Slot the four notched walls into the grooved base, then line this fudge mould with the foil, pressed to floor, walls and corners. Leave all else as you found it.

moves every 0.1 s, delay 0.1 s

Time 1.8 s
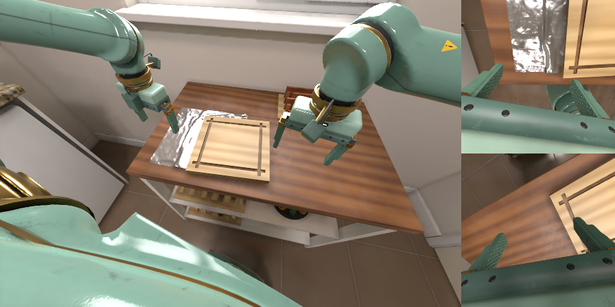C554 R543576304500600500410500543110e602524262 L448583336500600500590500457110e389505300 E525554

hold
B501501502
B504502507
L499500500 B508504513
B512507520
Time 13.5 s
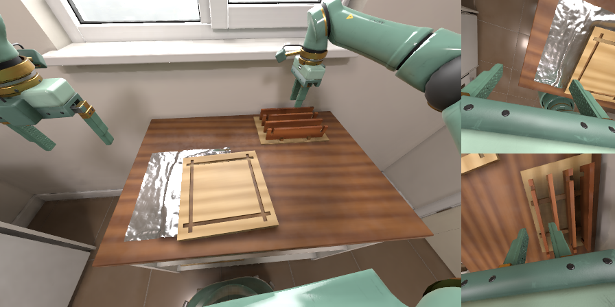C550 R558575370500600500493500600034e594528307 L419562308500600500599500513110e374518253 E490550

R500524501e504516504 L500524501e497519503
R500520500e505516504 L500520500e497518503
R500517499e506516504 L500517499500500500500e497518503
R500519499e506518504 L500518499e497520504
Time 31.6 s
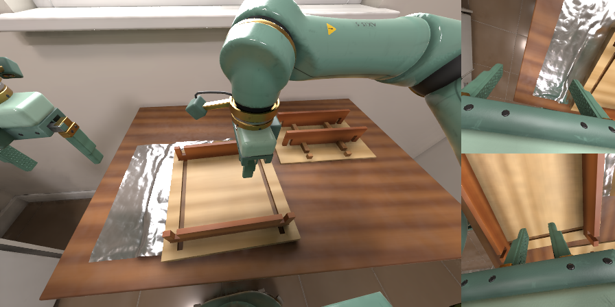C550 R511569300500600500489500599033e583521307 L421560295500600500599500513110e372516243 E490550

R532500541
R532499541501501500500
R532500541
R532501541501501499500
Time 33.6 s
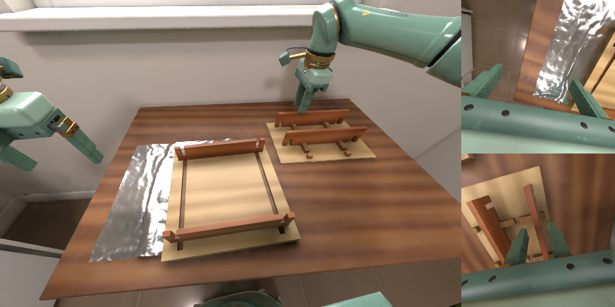C550 R558574360500600500493500600033e599522300 L421560295500600500599500513110e372516243 E490550

R500525498
R500521499
R500513499
hold
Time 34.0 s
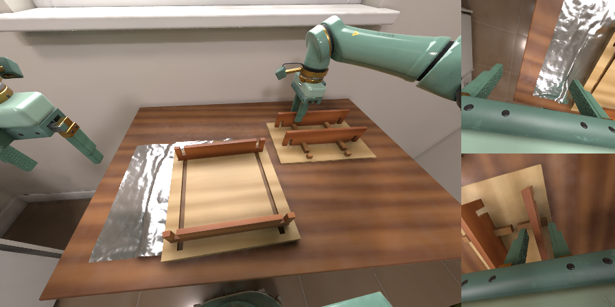C550 R558584359500600500493500600033e600527301 L421560295500600500599500513110e372516243 E490550

hold
R500499499500500500466
hold
hold
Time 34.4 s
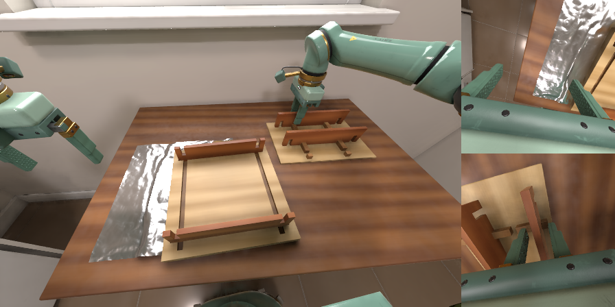C550 R558585359500600500493500600032e600528301 L421560295500600500599500513110e372516243 E490550

hold
R500497500
R498485500
R494471499
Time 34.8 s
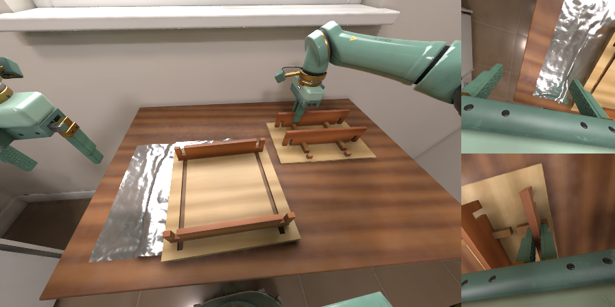C550 R558585359500600500493500600009e600527301 L421560295500600500599500513110e372516243 E490550

R486460497
R478458496
R474467493500503500500
R474478489500508500500
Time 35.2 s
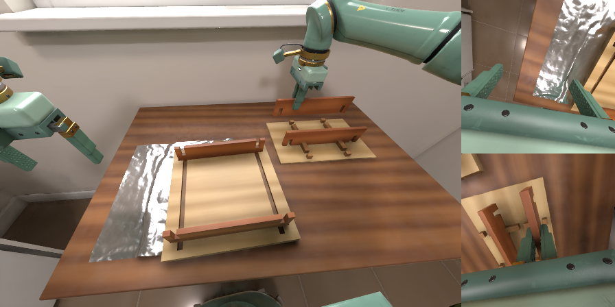C550 R553572359500600500493500600009e596520302 L421560295500600500599500513110e372516243 E490550

R475488485500513500500
R475493483500517500500
R473497482500519500500
R472499481500519500500
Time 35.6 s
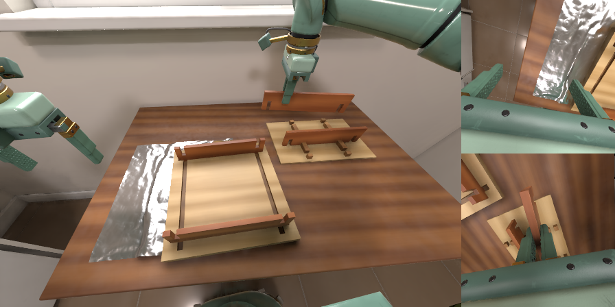C550 R541563353500600500512500599009e592517303 L421560295500600500599500513110e372516243 E490550

R471500481500519500500
R471501480500519500500
R471501480500519500500
R471500480500519500500
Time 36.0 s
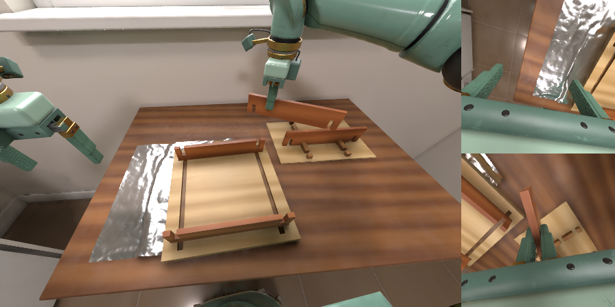C550 R528564345500600500540500592009e587518305 L421560295500600500599500513110e372516243 E490550

R472499480500519500500e485506506
R472499480500518500500e484507506
R472500481500518500500
R471501481500519500500
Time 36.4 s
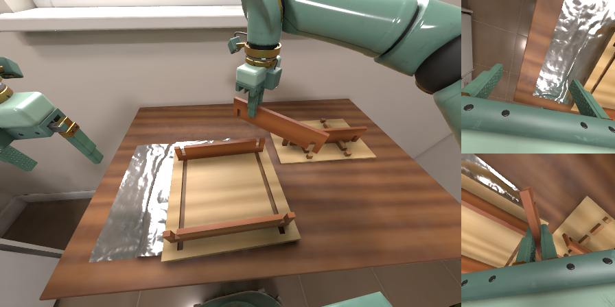C550 R515564337501600500564499577009e581520308 L421560295500600500599500513110e372516243 E490550

R471500482500519500500
R471499481500519500500
R472499481500519500500
R472499480500519500500
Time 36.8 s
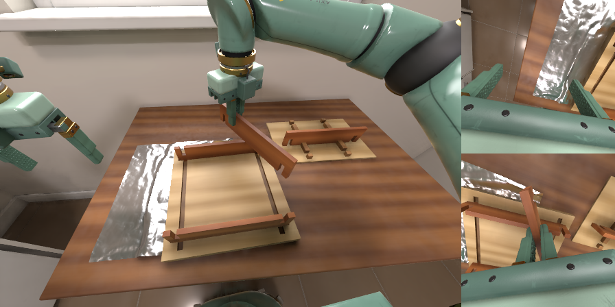C550 R502564329501600500583499555009e571521310 L421560295500600500599500513110e372516243 E490550

R472499480500519501500
R472499480500518501500
R473500480500518500500
R472500480500517500500
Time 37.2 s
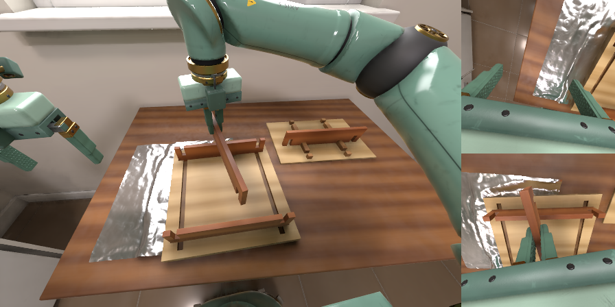C550 R490564321500600500596500529009e560523311 L421560295500600500599500513110e372516243 E490550

R468499479500511500500
R465500477
R469504480
R476509485
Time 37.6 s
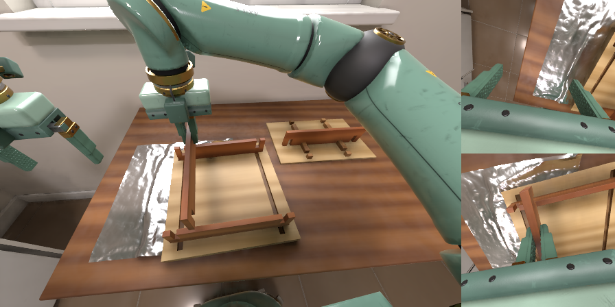C550 R478564313501600500599499512009e547524310 L421560295500600500599500513110e372516243 E490550

R487507492
hold
hold
hold
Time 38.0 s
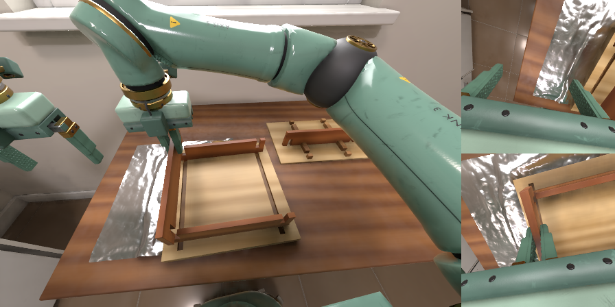C550 R469567308501600500599499513009e540525308 L422560295500600500599500513110e372516243 E490550

hold
hold
R501502501499500501500e501506501
R501505501e501510502
R500510500
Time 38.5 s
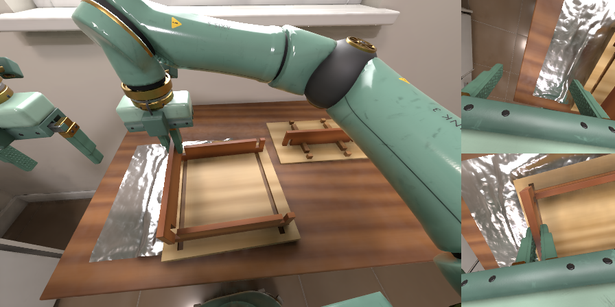C550 R470568308500600500599500513009e541527309 L421560295500600500599500513110e372516243 E490550

R500513500
R500515499
R500515499
R500512499
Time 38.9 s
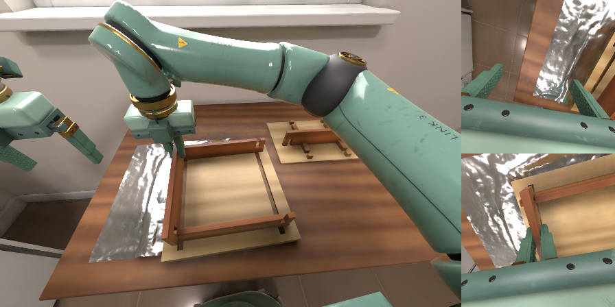C550 R470573308500600500599500513009e541531309 L422560295500600500599500513110e372516243 E490550

R500509499
R500506500
R501504500
hold
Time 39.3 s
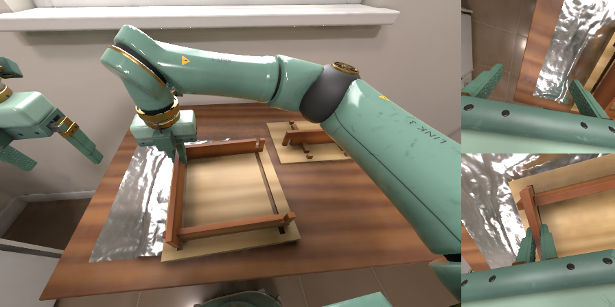C550 R469577308500600500599500513009e541534310 L422560295500600500599500513110e372516243 E490550

hold
hold
R501503499
R501507499500500499500
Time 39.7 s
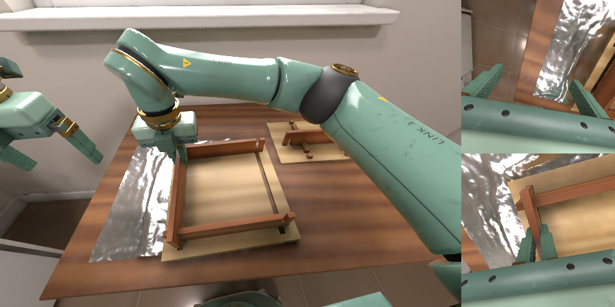C550 R470578309500600500599500513009e541534310 L422560295500600500599500513110e372516243 E490550

R500508500
R500507500
R500507500
R500507500
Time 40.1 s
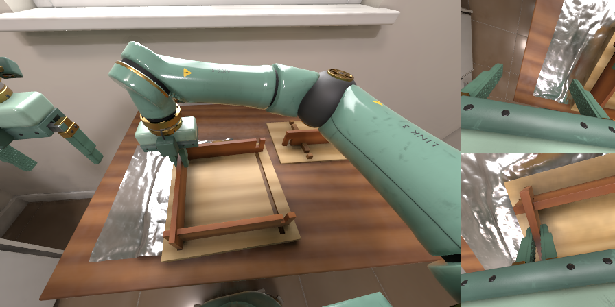C550 R470582309501600500599500513009e541536310 L422560295500600500599500513110e372516243 E490550

R501505500
hold
hold
R500500500501500500524
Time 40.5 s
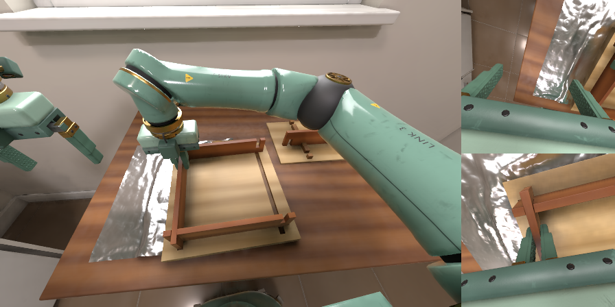C550 R470584309500600499599500513009e542538310 L422560295500600500599500513110e372516243 E490550

hold
R501500499
hold
R500497499
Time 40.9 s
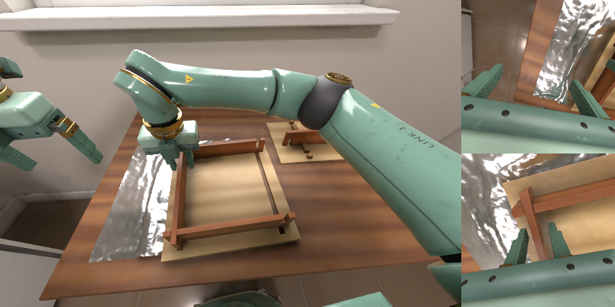C550 R470584309500600500599500513033e542538310 L422560295500600500599500513110e372516243 E490550

R500484500
R501471500
R506468502500497500500
R514474504499494500500
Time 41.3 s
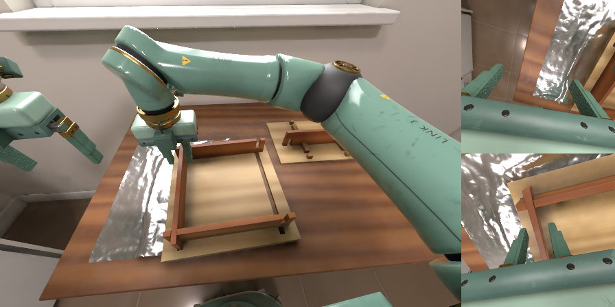C550 R470576309500600500599500513033e542533310 L422560295500600500599500513110e372516243 E490550

R523484506499488500500
R529492508500484500500
R532497509500482500500
R532499510500482500500
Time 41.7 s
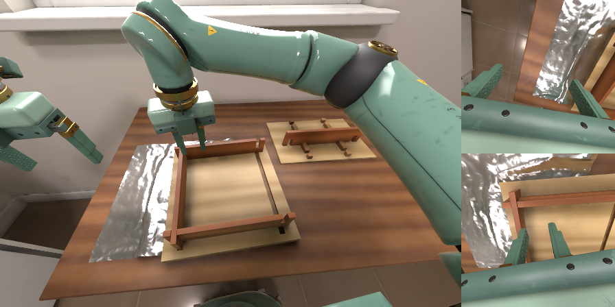C550 R480570312500600500595500532033e550527311 L422560295500600500599500513110e372516243 E490550

R533500511500482500500
R534500511500481499500
R535499511500481499500e533499498
R535499510500482500500
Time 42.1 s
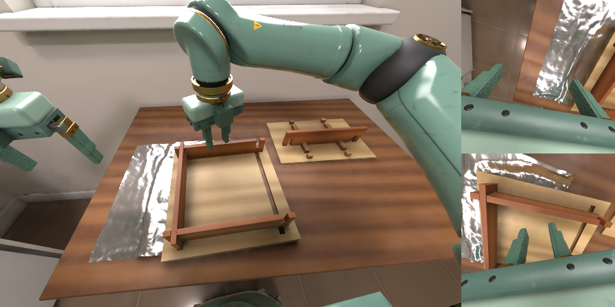C550 R495570317500600500582500557033e565526311 L421560295500600500599500513110e372516243 E490550

R534500510500482500500
R533500510500482499500
R534500510500482499500
R534500510500482500500
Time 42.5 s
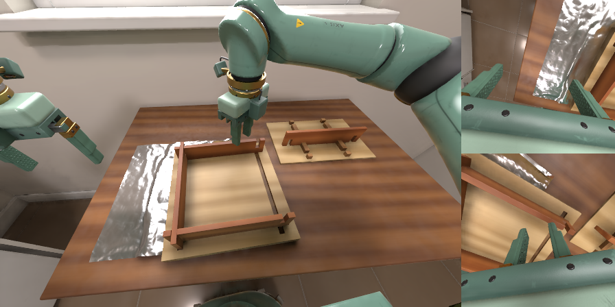C550 R508570321500600500566500575033e579525309 L421561295500600500599500513110e372516243 E490550

R535500510500482500500
R535501510500482500500
R534501510500482500500
R535501511500483499500
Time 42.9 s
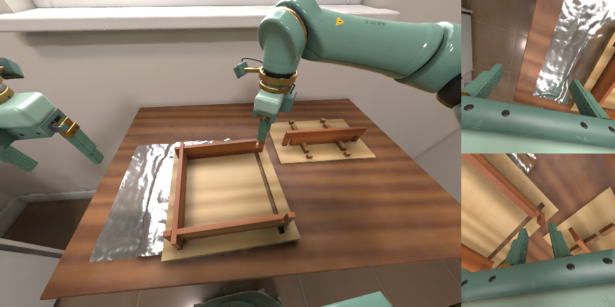C550 R525571326499600500539500592033e592524304 L421560295500600500599500513110e372516243 E490550

R540503513500483499500
R544505514500482500500
R546504516500482500500
R545503515500483499500
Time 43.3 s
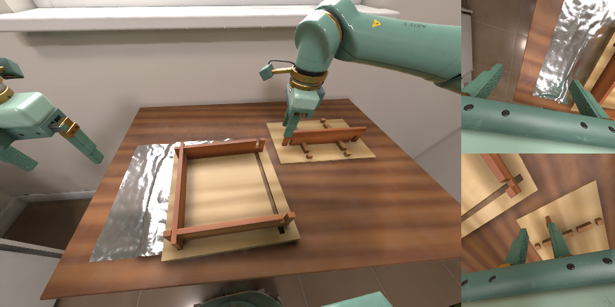C550 R543573332499600500514500599033e605524297 L421560295500600500599500513110e372516243 E490550

R539503512500485499500
R531502509500488500500
R518501504500493500500
R506500501
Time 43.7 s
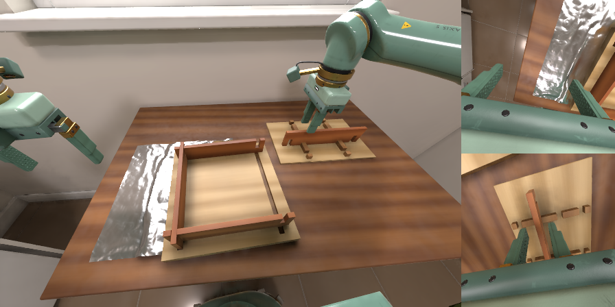C550 R558574337499600500493500600033e613524291 L421560295500600500599500513110e372516243 E490550

hold
hold
R501511499
R502521498
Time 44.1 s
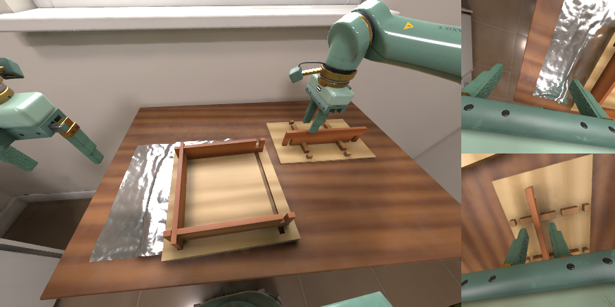C550 R559575337500600500492500600033e614524290 L421560295500600500599500513110e372516243 E490550

R502525498501501499500
R501521499
R500512499500500500500
R500504499
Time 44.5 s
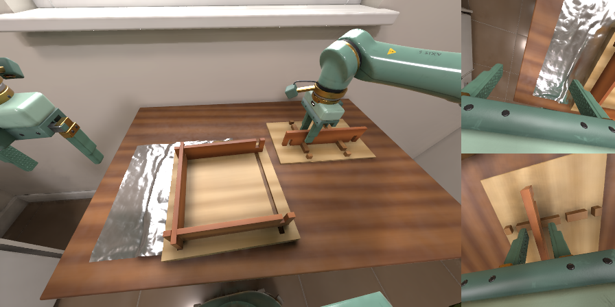C550 R560584336501600500493500600033e615529290 L421560295500600500599500513110e372516243 E490550

hold
R500499499500500500466
hold
hold
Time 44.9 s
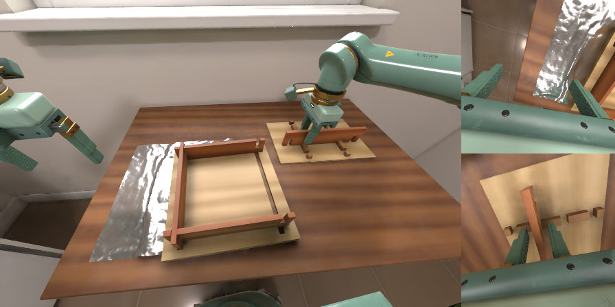C550 R560585336501600500493500600016e615529290 L421560295500600500599500513110e372516243 E490550

hold
R500499500
R500499504
R499498509
R499498514
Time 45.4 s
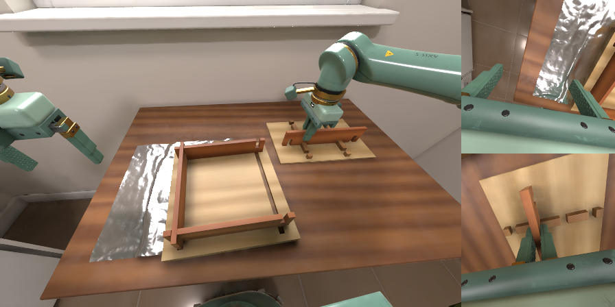C550 R560585337500600500493500600009e614529290 L421560295500600500599500513110e372516243 E490550

R499499519
R499499524501500500500
R499500528
R498500529
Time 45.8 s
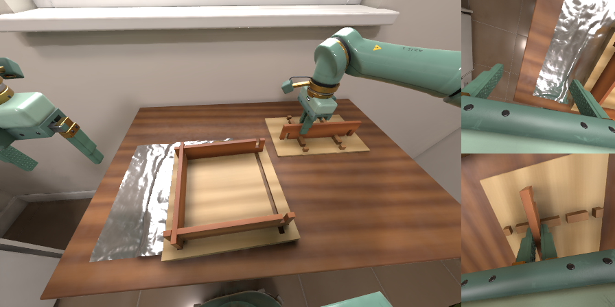C550 R559585345500600500493500600009e610529294 L421560295500600500599500513110e372516243 E490550

R497499529
R498499529
R498499529
R498499526
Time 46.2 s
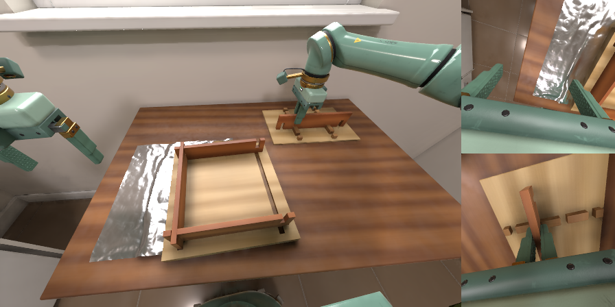C550 R558585358500600499493501600009e602528300 L421560295500600500599500513110e372516243 E490550

R498499522
R499499513
hold
hold
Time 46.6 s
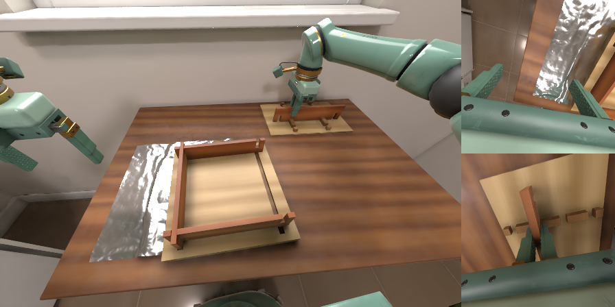C550 R558585367500600500493500600009e594528304 L421560295500600500599500513110e372516243 E490550

hold
R500490499
R498479498
R490468497
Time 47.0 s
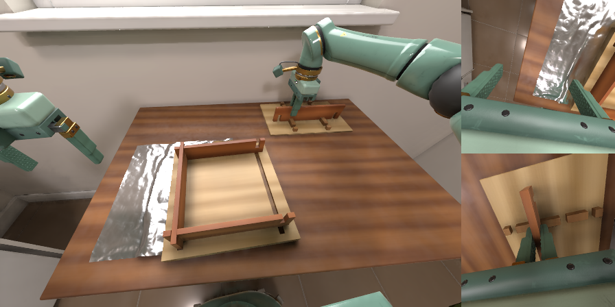C550 R558583367500600500493500600009e594528304 L421560295500600500599500513110e372516243 E490550

R482463495
R479466491500501500500
R481474487500504500500
R486483486500510500500
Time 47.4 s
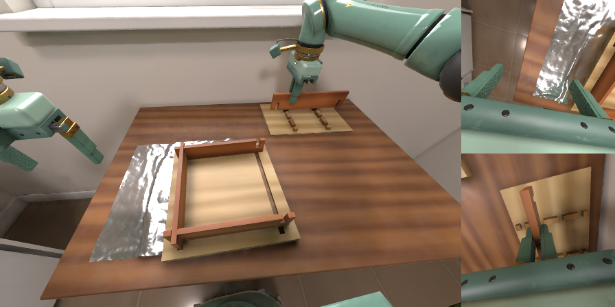C550 R551569365500600500494500600009e591520304 L421561295500600500599500513110e372516243 E490550

R489491486500516500500
R491495485500518500500
R491497483500519500500
R491498481500519500500
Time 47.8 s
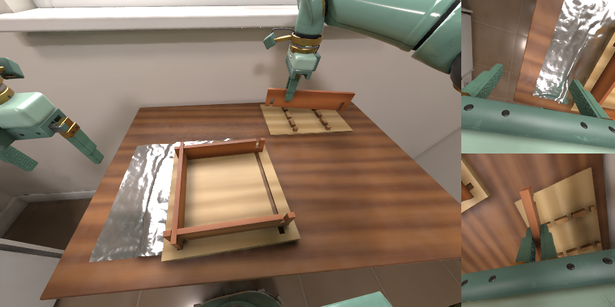C550 R546565359500600501515499599009e591518303 L421561295500600500599500513110e372516243 E490550

R491499479499518500500
R491499479499518500500
R491499480500519500500
R491499481500519500500
